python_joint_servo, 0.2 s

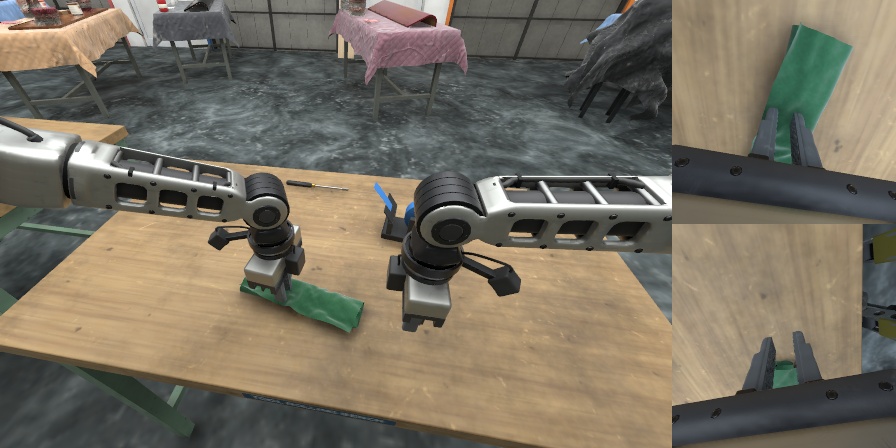R joints 84 36 -95 119 81 -85 1, 351 -98 931, 0 0 -100, -99 13 0, 21. L joints 93 30 -115 101 88 -66 -33, 422 115 878, 0 0 -100, 97 -23 0, 16. Torso joints 446. Base. Camera 123 4 1325, 73 3 -68, 5 -100 0
right.servo_j([1.460, 0.628, -1.666, 2.082, 1.410, -1.476, 0.023])
right.gripper.move(0.021)
left.servo_j([1.621, 0.528, -2.015, 1.763, 1.532, -1.153, -0.570])
left.gripper.move(0.016)
torso.move(0.446)
base.move(0.000, 0.000, 0.000)

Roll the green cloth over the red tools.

right.servo_j([1.460, 0.627, -1.665, 2.081, 1.410, -1.476, 0.022])
left.servo_j([1.615, 0.519, -2.011, 1.740, 1.537, -1.154, -0.585])
